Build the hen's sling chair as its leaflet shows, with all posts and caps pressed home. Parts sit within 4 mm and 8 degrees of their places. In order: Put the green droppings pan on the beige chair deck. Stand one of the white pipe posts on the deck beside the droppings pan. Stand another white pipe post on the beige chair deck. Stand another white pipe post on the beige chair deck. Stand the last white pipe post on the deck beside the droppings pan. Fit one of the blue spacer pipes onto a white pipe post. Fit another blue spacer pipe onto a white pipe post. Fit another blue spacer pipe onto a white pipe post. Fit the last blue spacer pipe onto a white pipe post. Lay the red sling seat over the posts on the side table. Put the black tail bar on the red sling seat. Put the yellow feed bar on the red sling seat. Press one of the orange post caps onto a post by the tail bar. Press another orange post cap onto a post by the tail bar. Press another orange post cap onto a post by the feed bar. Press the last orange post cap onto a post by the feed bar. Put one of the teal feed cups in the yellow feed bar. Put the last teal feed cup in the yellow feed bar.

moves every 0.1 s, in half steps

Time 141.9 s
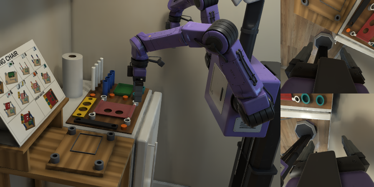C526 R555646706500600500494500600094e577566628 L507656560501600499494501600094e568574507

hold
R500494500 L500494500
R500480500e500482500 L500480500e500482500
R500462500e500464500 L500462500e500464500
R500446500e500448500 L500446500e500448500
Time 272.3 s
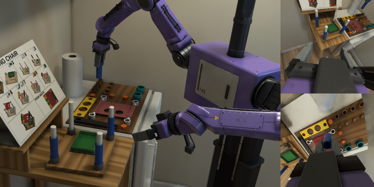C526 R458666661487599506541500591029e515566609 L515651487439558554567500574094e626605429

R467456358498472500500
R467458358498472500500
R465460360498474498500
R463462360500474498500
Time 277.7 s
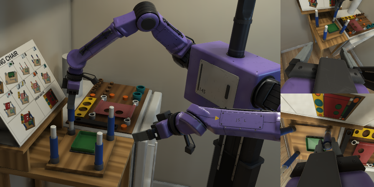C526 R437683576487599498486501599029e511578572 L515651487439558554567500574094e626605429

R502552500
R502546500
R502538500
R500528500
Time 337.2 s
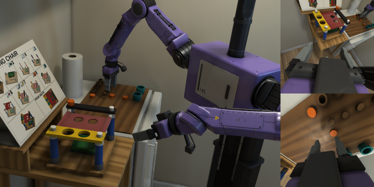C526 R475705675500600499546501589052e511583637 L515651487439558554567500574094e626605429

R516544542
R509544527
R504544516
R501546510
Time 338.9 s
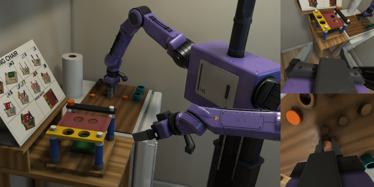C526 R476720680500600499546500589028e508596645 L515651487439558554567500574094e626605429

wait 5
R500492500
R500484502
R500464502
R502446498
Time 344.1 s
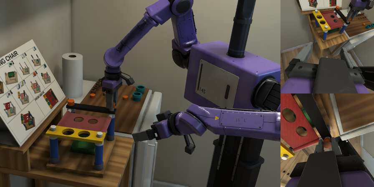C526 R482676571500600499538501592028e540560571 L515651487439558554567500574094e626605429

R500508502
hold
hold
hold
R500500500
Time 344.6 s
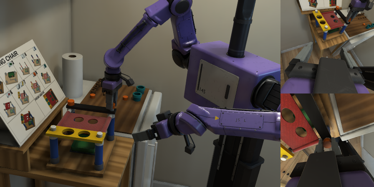C526 R482677571500600499538501592028e539560571 L515651487439558554567500574094e626605429

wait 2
R500502500
R500506500
R500512498
R500514498
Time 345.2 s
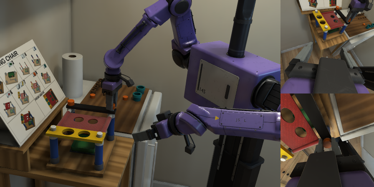C526 R482678571500600499538501592028e539561571 L515651487439558554567500574094e626605429

R500516498
R500514500
R502514500
R502516500
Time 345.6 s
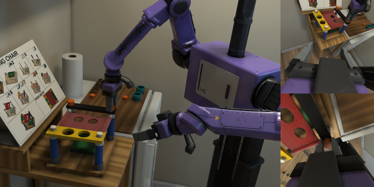C526 R482679571499600499538501592028e537561571 L515651487439558554567500574094e626605429

R502518500
R500520498
hold
hold
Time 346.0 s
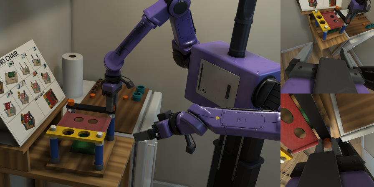C526 R482679571500600499538501592028e537561571 L515651487439558554567501574094e626605429

hold
R500514498
R500508498
R500502498
R500498498
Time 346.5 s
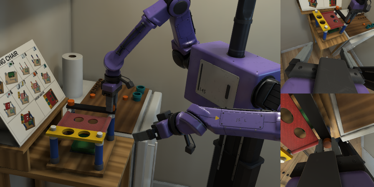C526 R482679571500600499538501592028e537561571 L515651487439558554567500574094e626605429

hold
hold
hold
R500496498500498500509
R500494498
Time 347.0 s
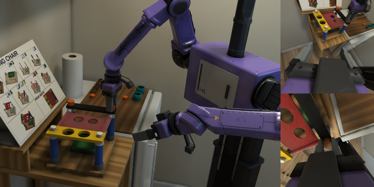C526 R482679571500600499538501592028e537561571 L515651487439558554567500574094e626605429

R500494498500500500509
R500494500500500500509
R500492500500500500509
R500494500500500500509
R500494500500500500509
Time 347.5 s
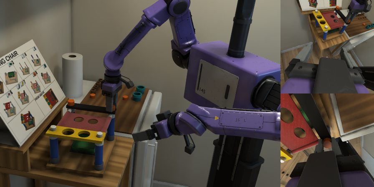C526 R482679571500600499538500593029e538561571 L515651487439558554567500574094e626605429

hold
hold
hold
R500496500500500500523
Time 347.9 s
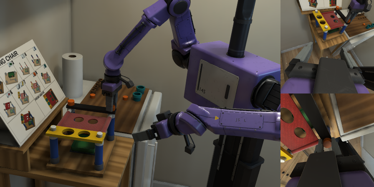C526 R482679571500600499538500593029e538561571 L515651487439558554567500574094e626605429

hold
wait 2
R500502500
hold
hold
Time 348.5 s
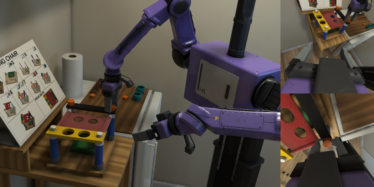C526 R482678571500600500538500593052e538561571 L515651487439558554567500574094e626605429

hold
R500492500
R500484500
R502466504
R505454513
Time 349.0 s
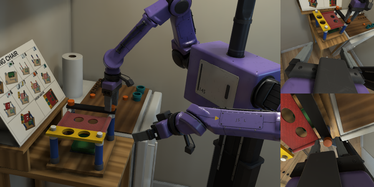C526 R482676571500600499538500593052e539560571 L515651487439558554567500574094e626605429

R508456541500498500500
R511468573
R514486608500498500500
R518502630
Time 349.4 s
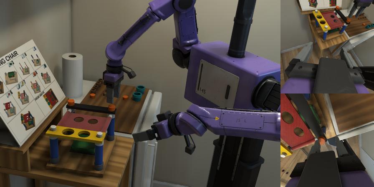C526 R483671579500600499537501593052e543557576 L515651486439558554567500574094e626605429

R517514642500498500500
R516522644e470492563
R518532646502498500500
R518542644502498500500
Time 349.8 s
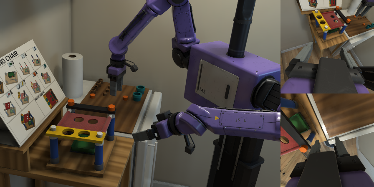C526 R486673601500600498536502593052e539555587 L515651487439558554567500574094e626605429

R521552641
R521558635502498500500
R519560634
R517560636
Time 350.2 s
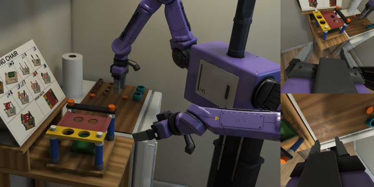C526 R489681622500600498535502594052e530557601 L515651487439558554567500574094e626605429

R515558638504498500500
R515558638
R515558636e457546596
R517560636502498500500e456552586
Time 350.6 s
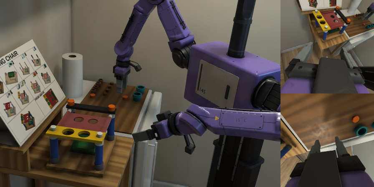C526 R491690642500600499534501594052e523562617 L515651487439558554567500574094e626605429

R519558632e455556574
R522556631e456560564
R519552620502498500500e460560558
R514550608e465560553
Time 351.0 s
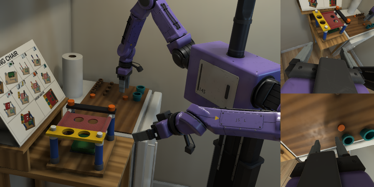C526 R494699662500600498534502594052e516571628 L515651487439558554567500574094e626605429

R510548583e470556545
R506548561
R506548541
R503548526
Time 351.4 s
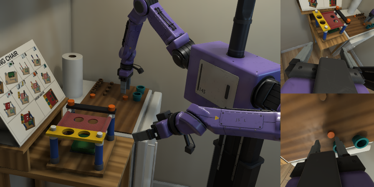C526 R495707673500600499533501594052e512579635 L515651487439558554567500574094e626605429

R502546518502500500500
R499546510
R500546504
R500544502
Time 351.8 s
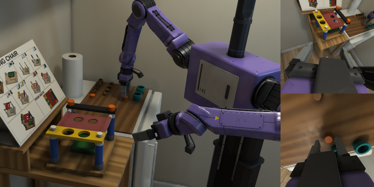C526 R495714675500600499533501594052e511585640 L515651487439558554567500574094e626605429

R502538500
R502530502
R502518500
R502510500
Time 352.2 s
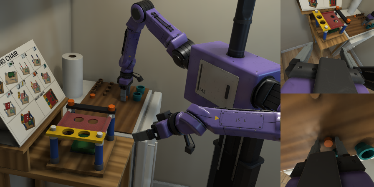C526 R495719676500600499533501594052e510589643 L515651487439558554567500574094e626605429

hold
hold
hold
R500500500500500500460
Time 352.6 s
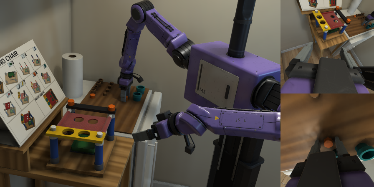C526 R495720676500600499533501594051e510589643 L515651487439558554567500574094e626605429

R500500500500500500460
R500500500500500500463
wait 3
R500492500
R500482500
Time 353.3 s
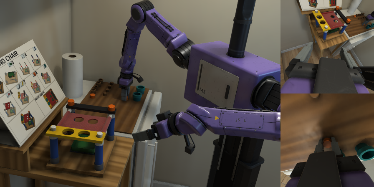C526 R495719676500600499533501594029e510589643 L515651487439558554567500574094e626605429

R500462500
R498444498
R497418490
R496402478
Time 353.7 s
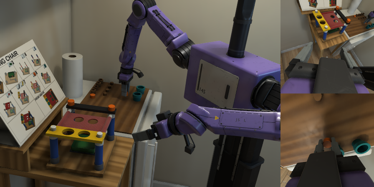C526 R495711675500600500533500594029e511583639 L515651487439558554567500574094e626605429

R491398443
R489406409500502500500
R483424380
R483438368
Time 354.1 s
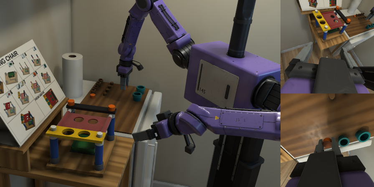C526 R493696662499600500534500594029e515571625 L515651487439558554567500574094e626605429

R483442366498502498500
R483440368498502498500
R481436366498504498500
R481436364
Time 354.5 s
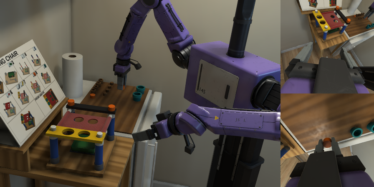C526 R490687642500600500535500594029e519563607 L515651487439558554567500574094e626605429

R479434361e559472371
R479434359498502500500e566478376
R478436357e574486380
R478438355498502500500
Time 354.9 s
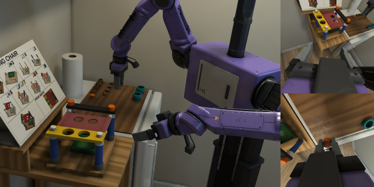C526 R486677620500600500536500593029e529559587 L515651487439558554567500574094e626605429

R478440355498502500500
R476444355
R478456353498502500500
R480470353e552504459
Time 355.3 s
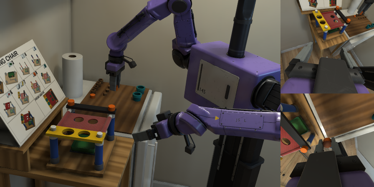C526 R483668598500600501537499593029e541559573 L515651487439558554567500574094e626605429

R482486352e533498487
R482496352e513492509
R480500349e496492518
R480500347e482496518
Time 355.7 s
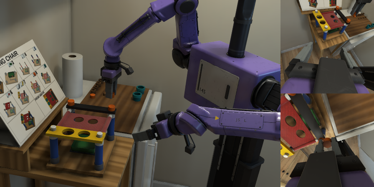C526 R480667576500600501537499593029e545559571 L515651487439558554567500574094e626605429

R483502346e473502511
R485504344e468510501
R489508342e460516494
R491508340e457522484
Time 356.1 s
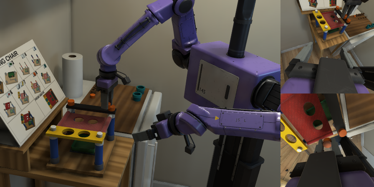C526 R478668553500600501537499593029e541560571 L515651487439558554567500575094e626605429

R491506342e454528479
R489504346e452532473
R487500360e454534474
R490498376e456534476
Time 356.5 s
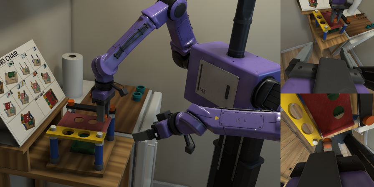C526 R476669530500600501537499593029e534565567 L515651487439558554567500575094e626605429

R489500401e462530482
R491506425e467528483
R493514451
R497520474
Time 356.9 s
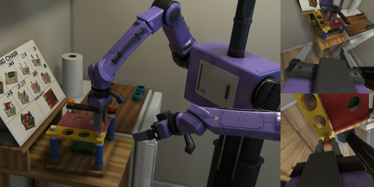C526 R475670519500600500537500593029e529569564 L515651487439558554567500574094e626605429

R499522488
R500522496
hold
hold
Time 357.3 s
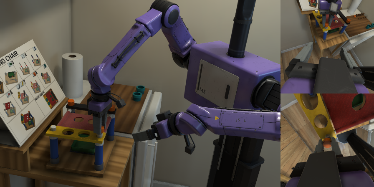C526 R475673518500600500537500593029e528571562 L515651487439558554567500574094e626605429

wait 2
R500502502
hold
R498504504
R498506504
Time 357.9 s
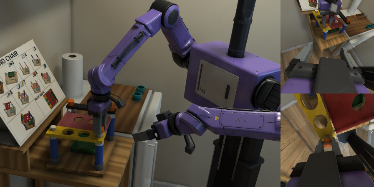C526 R475673518500600500537500593029e527571562 L515651487439558554567500574094e626605429

R499506506
R501508506
R502508504
R500508502
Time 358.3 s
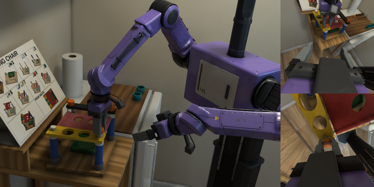C526 R475675519500600500537500593029e527571562 L515651487439558554567500574094e626605429

R500510502
R498510502
hold
R500506502
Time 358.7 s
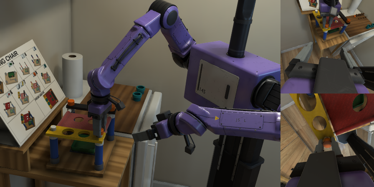C526 R475676519500600500537500593029e527572562 L515651487439558554567500574094e626605429

hold
hold
R500502500
hold
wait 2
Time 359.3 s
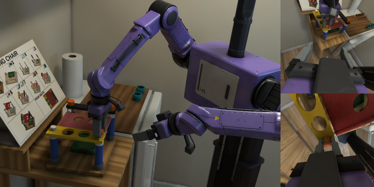C526 R475677519500600500537500593029e526572562 L515651487439558554567500574094e626605429

R500502500
R500506498
R502512498
R502516500
R502518500
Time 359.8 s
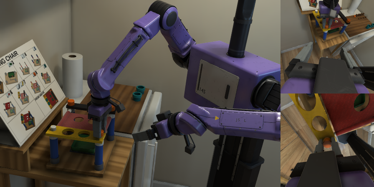C526 R475678518500600500537500593029e526573561 L515651487439558554567500574094e626605429

R502518500
R500518500
R500520500
R500520500
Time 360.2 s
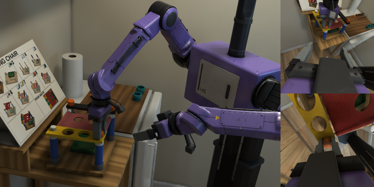C526 R475679519500600499537501593029e526573561 L515651487439558554567501574094e626605429

hold
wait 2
R500516500
R502512500
R502508500
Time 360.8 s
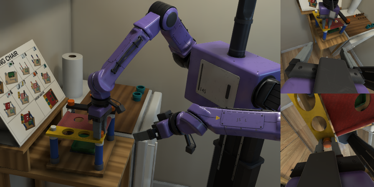C526 R475679519499600499538501593029e526574561 L515651487439558554567501574094e626605429

R502504500
hold
hold
hold
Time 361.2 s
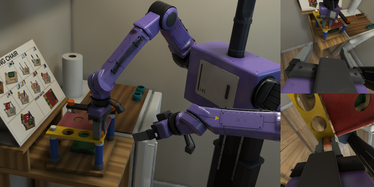C526 R475679519499600500537501593029e526573561 L515651487439558554567500574094e626605429

R502502500500500498509
R502500500
R502498500500500498509
R502498500500500500509
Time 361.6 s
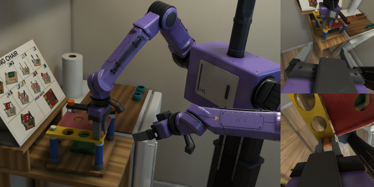C526 R475679519500600500538500593029e526573561 L515651487439558554567500574094e626605429

R502498500500500500509
R502498500500500500509
hold
R502498500500500500509
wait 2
R502496500
R502494498
R502492500
hold
R502492500500500500509
R500492500500500500509
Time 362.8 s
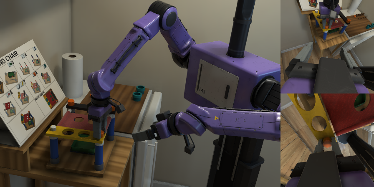C526 R475678519500600500538500593030e526573561 L515651487439558554567500574094e626605429

hold
hold
hold
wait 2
R500496500500500500523
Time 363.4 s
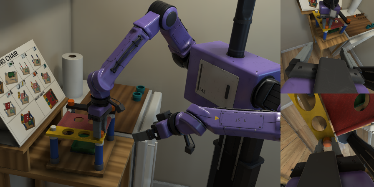C526 R475678519500600500538500593030e526573561 L515651487439558554567500574094e626605429

hold
R502498500
hold
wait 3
R500492502
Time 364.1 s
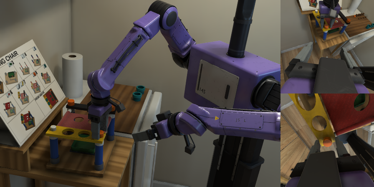C526 R475678518500600500538500593053e526573561 L515651487439558554567500574094e626605429

R498484502
R497466510500502500500
R498456522
R497460554502506502500
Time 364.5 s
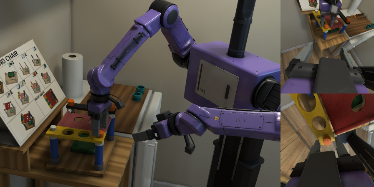C526 R474674519500600500538500592053e527571563 L515651486439558554567500574094e626605429

R496472588502510504500
R493484620501514506500
R491492638501516506500
R488496648503516506500
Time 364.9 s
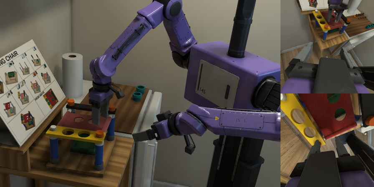C526 R474670535497600500544501590053e530564571 L515651487439558554567500574094e626605429

R485498653504516504500
R485498653506516505500
R483498653506516505500
R483498653505518507500
